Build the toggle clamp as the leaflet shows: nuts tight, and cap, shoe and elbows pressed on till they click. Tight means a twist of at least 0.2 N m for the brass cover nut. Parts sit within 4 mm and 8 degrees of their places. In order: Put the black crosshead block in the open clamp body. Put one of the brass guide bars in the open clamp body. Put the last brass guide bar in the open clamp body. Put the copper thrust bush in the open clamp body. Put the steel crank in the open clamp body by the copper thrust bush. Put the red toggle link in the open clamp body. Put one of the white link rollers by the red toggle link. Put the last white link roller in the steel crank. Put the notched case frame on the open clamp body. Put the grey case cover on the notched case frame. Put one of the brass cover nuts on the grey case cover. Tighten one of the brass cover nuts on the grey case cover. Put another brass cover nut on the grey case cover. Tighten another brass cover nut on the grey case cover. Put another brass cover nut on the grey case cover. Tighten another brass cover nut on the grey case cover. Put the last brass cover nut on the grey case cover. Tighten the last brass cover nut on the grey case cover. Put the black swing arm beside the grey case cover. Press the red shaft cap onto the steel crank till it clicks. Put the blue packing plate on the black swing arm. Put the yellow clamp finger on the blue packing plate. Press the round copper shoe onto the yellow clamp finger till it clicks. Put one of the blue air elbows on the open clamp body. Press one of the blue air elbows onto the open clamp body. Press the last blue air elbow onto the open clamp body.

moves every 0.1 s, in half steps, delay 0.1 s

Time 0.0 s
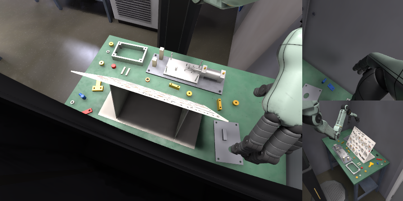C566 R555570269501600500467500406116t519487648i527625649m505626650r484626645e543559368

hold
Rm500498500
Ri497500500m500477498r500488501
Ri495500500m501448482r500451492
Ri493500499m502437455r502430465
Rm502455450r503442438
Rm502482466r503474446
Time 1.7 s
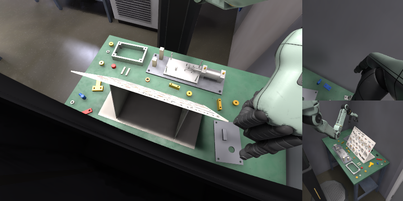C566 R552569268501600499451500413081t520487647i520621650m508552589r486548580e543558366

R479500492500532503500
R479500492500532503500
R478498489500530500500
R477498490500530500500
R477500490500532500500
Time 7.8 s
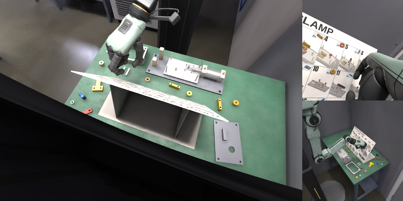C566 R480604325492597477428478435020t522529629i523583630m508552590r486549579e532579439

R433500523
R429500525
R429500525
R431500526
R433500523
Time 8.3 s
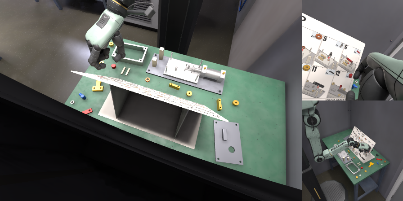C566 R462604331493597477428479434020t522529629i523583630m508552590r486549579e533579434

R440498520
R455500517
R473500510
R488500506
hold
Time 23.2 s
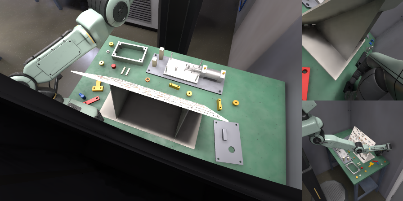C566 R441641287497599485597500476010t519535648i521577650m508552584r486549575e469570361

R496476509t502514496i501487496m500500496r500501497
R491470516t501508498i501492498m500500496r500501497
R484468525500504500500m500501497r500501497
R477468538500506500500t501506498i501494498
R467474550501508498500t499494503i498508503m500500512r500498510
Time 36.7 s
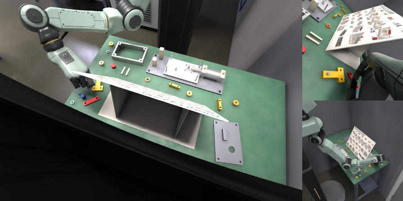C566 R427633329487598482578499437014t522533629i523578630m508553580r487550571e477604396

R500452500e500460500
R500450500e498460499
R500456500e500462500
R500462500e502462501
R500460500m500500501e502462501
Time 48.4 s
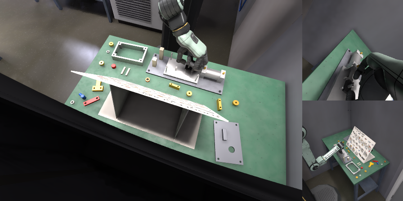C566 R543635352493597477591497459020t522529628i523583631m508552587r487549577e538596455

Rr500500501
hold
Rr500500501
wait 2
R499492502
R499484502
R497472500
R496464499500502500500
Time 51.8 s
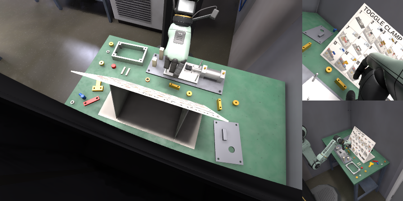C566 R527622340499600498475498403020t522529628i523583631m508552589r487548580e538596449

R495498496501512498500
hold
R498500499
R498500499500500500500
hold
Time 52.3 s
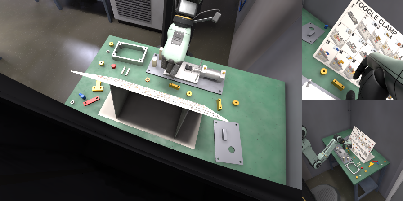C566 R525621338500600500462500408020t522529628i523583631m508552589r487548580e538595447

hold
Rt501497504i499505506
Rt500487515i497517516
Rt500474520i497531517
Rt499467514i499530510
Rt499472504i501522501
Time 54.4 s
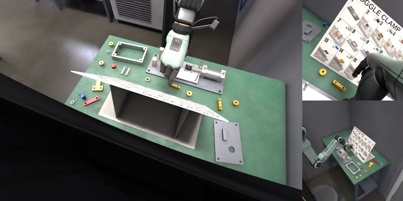C566 R524626336501600500460500408042t520517649i520602650m508552589r487548580e538595446

R498510493t500508500i500490500
R498512493500502500500t500509500i500490500
R496512495t500509500i500489500
R496514495t500503500i500494500
R499516494t500503500i500494500
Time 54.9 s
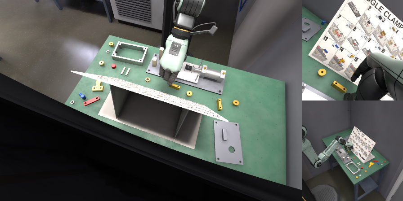C566 R524629334500600500458500409020t520530649i520585650m508552589r487548580e538595445

R499518494t500501499i500496499
R499518494t500506498i501493498m500500498r500500498
R498518496t499500500i500499500m500500501r500501500
R498518499t500502500i500497500m500501500r500500499
R500518500t501505499i501494499m500500497r500500497
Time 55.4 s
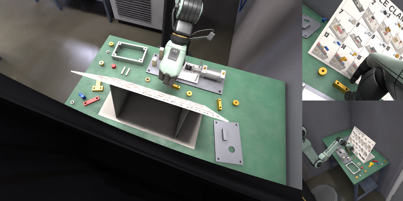C566 R523634332500600500458500409011t520535648i521577649m508552588r487548579e538595445

R500518500t500499500i500501500m500500501r500500501
R500518500t500497501
R498514499
R500510500
R500508500
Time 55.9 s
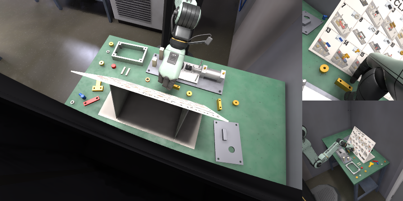C566 R523639332500600500458500409013t519533649i521579650m508552590r487549580e538595445

hold
R500500500
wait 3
R500498500
hold
hold
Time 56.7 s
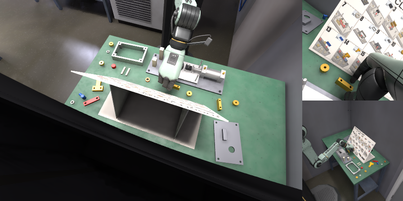C566 R523639332500600500458500409013t519533649i521579650m508552590r487549580e538595446

hold
Rt500505500i500498500
Rt500506500i500497501
Rt500506500i500496501
Rt500505500i500495500
Rt500505500i501493500
Rt500505500i501493500
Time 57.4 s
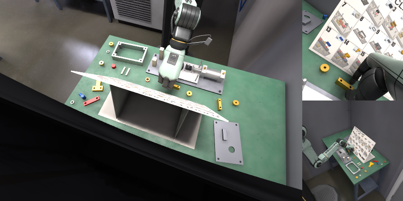C566 R523639332500600500458500409005t520540649i521575651m508552590r487549580e538595446

Rt500505500i501494500
Rt500501500
Rt501508497i502490496m500500498r500500498
Rt502517494i503482493m500499496r500500496
Rt502524490i504477490
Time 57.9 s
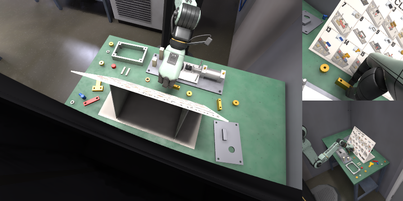C566 R523639332500600500458500409000t520543649i522569651m508552590r487549580e538595446

Rt502523491m500500496r500500496
Rm500500496r500500497
Rt504521492m500500496r500500497
Rm500500496r500500497
hold
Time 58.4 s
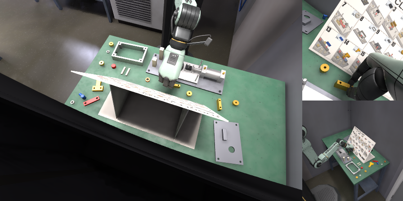C566 R523639332500600500458500409000t518545648i523568650m508552583r487549574e538595446

Rm500500496r500501497
R500496500
R499488502t505522492m500501497r500501497
R499484502
R500484500m500502499r500501498
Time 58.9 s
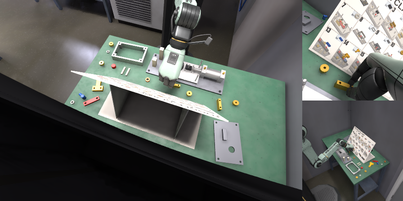C566 R523638332500600500458500409000t519545648i523568650m508552577r487550569e538595446

R500486497
hold
R500498500
hold
Rt506522492m500500499r500501500
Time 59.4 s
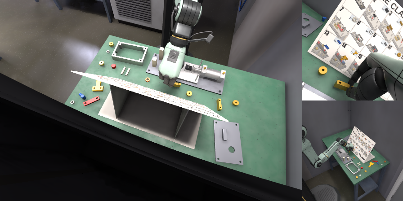C566 R523636332500600500458500409000t519545648i523568650m508554576r487551567e538595445

R500498500
R500492503
R500482503
R500472503
R504466505
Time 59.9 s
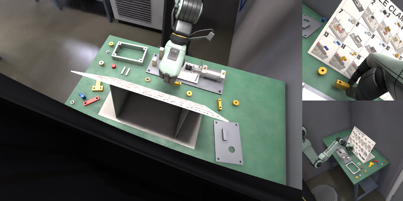C566 R523633332500600500458500409000t520545648i523568650m508554575r487552567e538595445

R508468509498502499500
R514474515498504499500
R522482524498506499500
R529490532496508499500
R532494534496510499500t506522492
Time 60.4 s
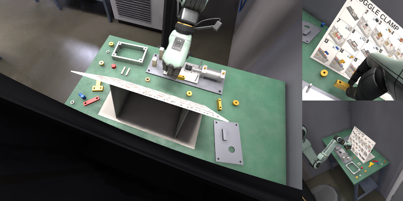C566 R526626336501600498456498410000t520545648i523568650m508554575r487552567e538595447

R535498536496510499500
R537498535496510499500
R533500532496508499500
R528502529497506498500
R522506524497506498500
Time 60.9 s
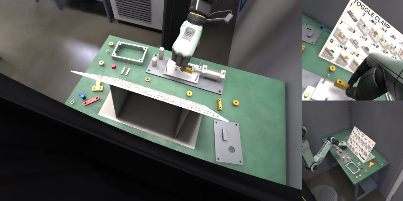C566 R537625346501600492447494415000t520545648i523568650m508554575r487552567e539596458

R513510520
R509514514t506522492
R506514509
R504512508
R502510507
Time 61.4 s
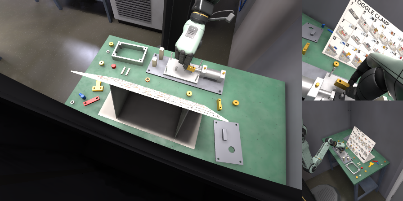C566 R540629350501600491445493417000t521545648i523568650m508554575r487552567e538596464

hold
hold
R500500500
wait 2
R500500500502494501500
R498500499503486500500
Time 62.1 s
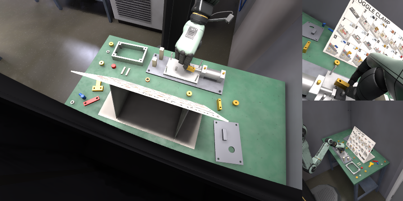C566 R540630351501600491446493416000t521545648i523568650m508554575r487552567e538596465

R498500499503484500500
R498502499503484500500
hold
hold
R500498500500500500500
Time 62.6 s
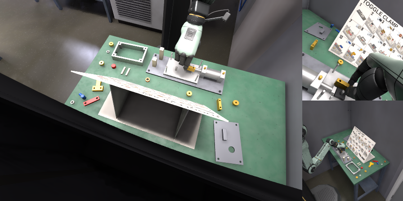C566 R540630351502600494456496410000t521545648i523568650m508554575r487552567e538596465

hold
hold
hold
R500502500500498500500
R502502501
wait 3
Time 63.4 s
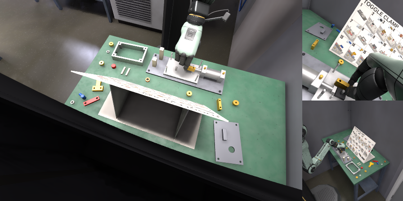C566 R540630351502600494457496410000t521545648i523568650m508554575r487552567e538596466

R500502500
R500506500
R500506500
R500506500
R500508500
R499510502t506522491
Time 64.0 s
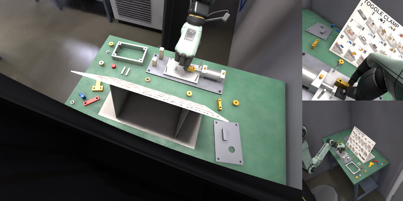C566 R540631351502600494457495410000t521545648i523568650m508554575r487552567e538596466

hold
hold
R502506501
R502500501
R499496502
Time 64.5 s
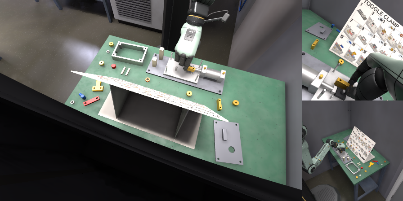C566 R540631351502600494457495410000t522546648i523568650m508554575r487552567e538596466

R500494500
R500494500
hold
hold
hold
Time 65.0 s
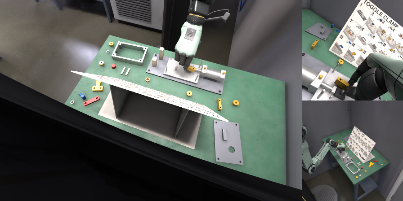C566 R540630351502600494457496410000t523545648i523568650m508554575r487552567e538596466

R500498500
R500496500
hold
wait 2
R502500501497494500500
R502500504495488504500t503521492
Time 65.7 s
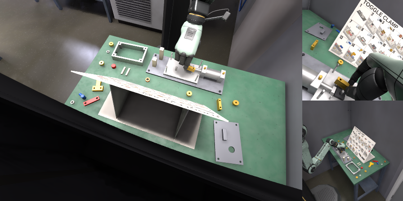C566 R540630351502600494457496410000t523545648i523568650m508554575r487552567e538596466

R500498503492488504500
R500498503493490502500
R500500503496494502500
hold
hold
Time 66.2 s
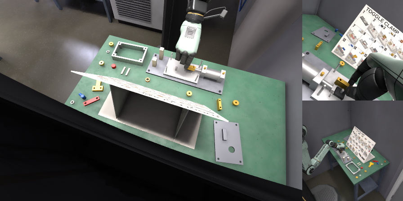C566 R540630351500599489466490407000t522545648i523568650m508554575r487552567e538595470

R498502499
R498506499501502498500
hold
R498500499500502500500
hold
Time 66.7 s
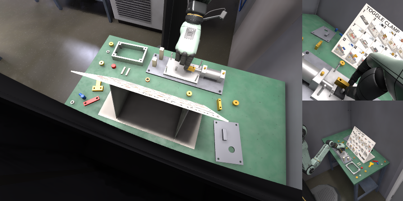C566 R540631351500599490465490407000t522545648i523568650m508554575r487552567e538595470

hold
R500500500
R500504500
R500506500
R500504500
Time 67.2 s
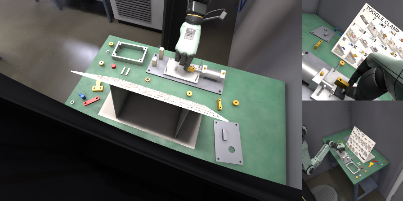C566 R539631351500599489464490407000t522545648i523568650m508554575r487552567e538595470

hold
hold
R500502500
R500504500
R502506501
R502506501
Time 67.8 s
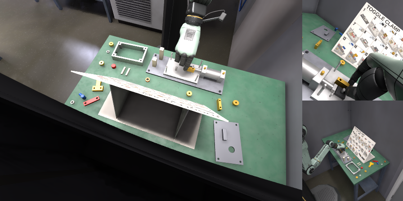C566 R539632351500599489464490407000t522545648i523568650m508554575r487552567e538595470

hold
hold
Rt502516494i501482493
Rt501505498i500494498
Rt500499500i501500500
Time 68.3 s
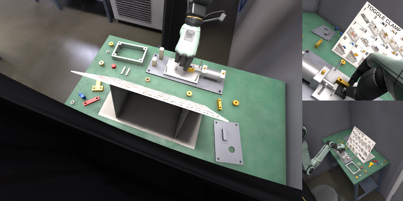C566 R540633351500599489464490407000t522545648i523568650m508554575r487552567e538595470

R499500502i501501500
Rt501499500i501500500
Ri500500499
Rt500497500i500502499
Rt499494500i499504499m500499504r500499503
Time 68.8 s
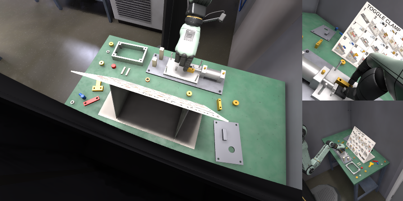C566 R540633351500599489464490407000t522544648i523571651m508554575r487552567e538595470

Rt498493501i498504500m500499507r500499506
Rt498493501m500500507r500499506
Rt498494501i499500500m500500505r500499507
R497502500t498495501m500501504r500499506
Rm500500503r500498505
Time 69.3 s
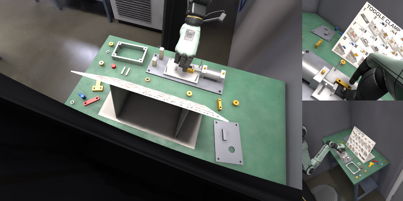C566 R540633351500599489464490407008t520538648i521575650m508553583r487550575e538595470

R499500502t498497500m500500503
R499498502m499500503
R498494499t498498500
R498488499t500502500m500500502
R500478500t501503500
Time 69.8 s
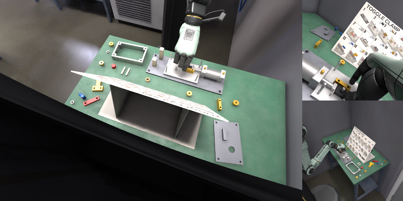C566 R539632351500599490464490407011t519534649i521574650m508553588r487548580e538595470

R502470501t501503500m500499501
R501468498t501502500
R500470500
R500476500
R500484500
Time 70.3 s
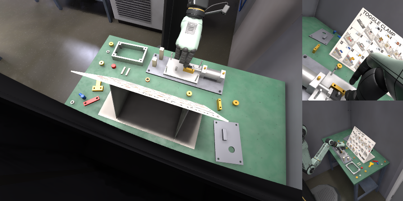C566 R539625351500599489464490407007t519538649i521574650m508552589r487548580e538595468

hold
hold
hold
R505500494500504500500t500496500i499504500
R511498488500510500500
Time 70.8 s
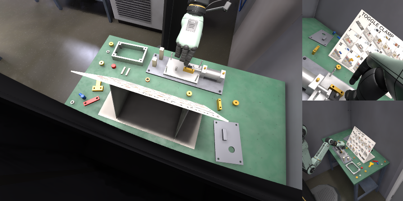C566 R539623351500599489464490407007t519538649i521574650m508552589r487548580e538596468

R521498478503518500500i499504500
R528500469506526499500
R535500463507532498500
R537498460505534496500
R537498460504534498500
